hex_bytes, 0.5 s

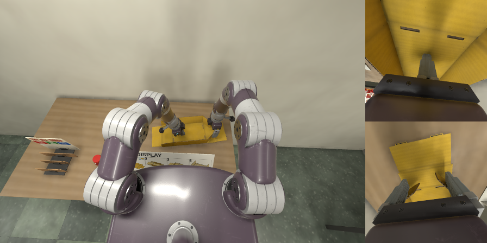R 193 868 457, 0 100 0, 10 0 -100, 94. L -1 896 437, 34 94 4, -8 -1 100, 0. Base. Camera 915, 0 86 51, 100 0 0

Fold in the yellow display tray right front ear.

5AC7E580E800800800000800800800800800800FFF800800800
